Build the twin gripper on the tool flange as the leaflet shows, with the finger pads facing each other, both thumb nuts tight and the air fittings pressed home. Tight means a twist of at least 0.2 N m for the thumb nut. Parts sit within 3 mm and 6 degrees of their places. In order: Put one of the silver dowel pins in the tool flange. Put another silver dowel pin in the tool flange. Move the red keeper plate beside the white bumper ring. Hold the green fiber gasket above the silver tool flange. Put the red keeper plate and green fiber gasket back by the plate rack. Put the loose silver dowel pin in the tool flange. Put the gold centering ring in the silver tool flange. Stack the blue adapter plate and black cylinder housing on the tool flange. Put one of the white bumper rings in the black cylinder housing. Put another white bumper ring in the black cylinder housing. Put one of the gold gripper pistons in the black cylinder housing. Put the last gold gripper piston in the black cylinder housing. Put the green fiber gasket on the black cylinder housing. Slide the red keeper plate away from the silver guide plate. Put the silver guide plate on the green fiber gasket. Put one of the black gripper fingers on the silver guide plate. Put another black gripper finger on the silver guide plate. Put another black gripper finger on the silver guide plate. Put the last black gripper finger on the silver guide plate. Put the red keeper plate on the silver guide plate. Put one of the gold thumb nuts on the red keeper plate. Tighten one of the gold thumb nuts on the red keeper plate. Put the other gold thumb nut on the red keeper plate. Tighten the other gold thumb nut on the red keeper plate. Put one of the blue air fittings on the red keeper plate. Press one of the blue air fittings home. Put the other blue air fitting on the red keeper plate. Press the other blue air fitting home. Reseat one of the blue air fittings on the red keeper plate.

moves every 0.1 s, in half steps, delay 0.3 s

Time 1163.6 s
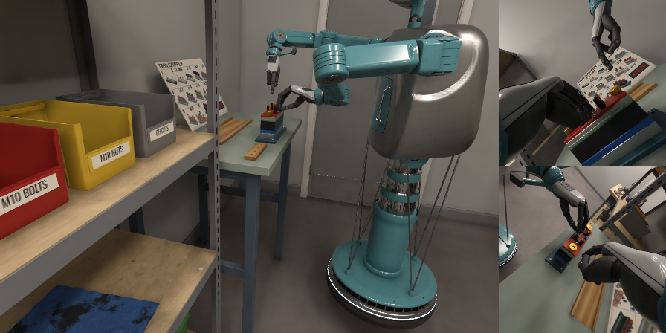C522 R529546607502599511471512405000t532578595i529610621m506540564e595496656 L536557561432570521567571479000t515459623i524447625m506445625e560512484

L500502500
L500502500
L500504500
hold
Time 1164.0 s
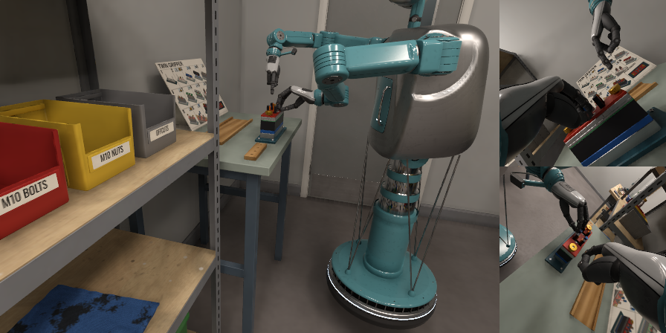C522 R529546607502599511471512405000t532578595i529610621m506540564e595496656 L536558561432570521567571479000t515459623i524447625m506445625e560512484

L500502500
hold
hold
L500502500
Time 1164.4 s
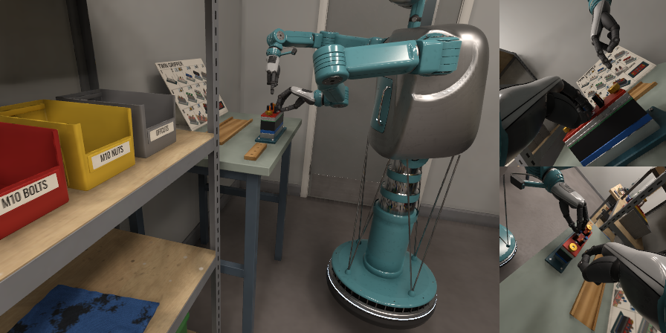C522 R529546607502599511471512405000t532578595i529610621m506540564e595496656 L536559561432570521567571479000t515459623i524447625m506445625e560513484

hold
L501502502
L501502502
L500502500
L500502500
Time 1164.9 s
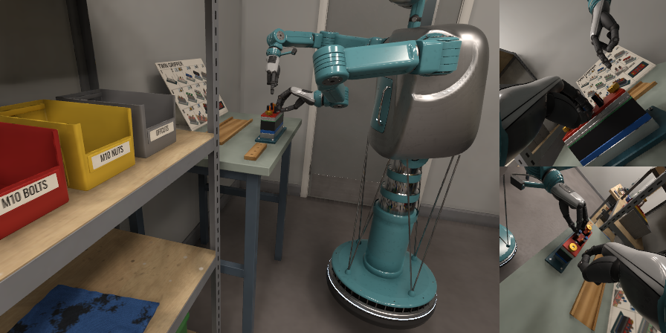C522 R529546607502599511471512405000t532578595i529610621m506540564e595496656 L536559561432570521567571479000t515459623i524447625m506445625e560513484

L500502500
L500502500
hold
hold
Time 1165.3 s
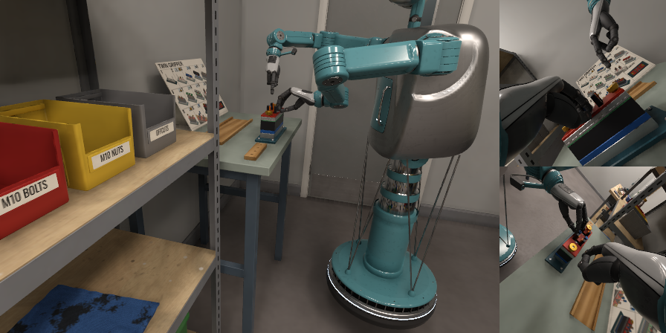C522 R529546607502599511471512405000t532578595i529610621m506540564e595496656 L536559561432570521567571479000t515459623i524447625m506446624e560513484

L500502500
hold
L499504498
hold
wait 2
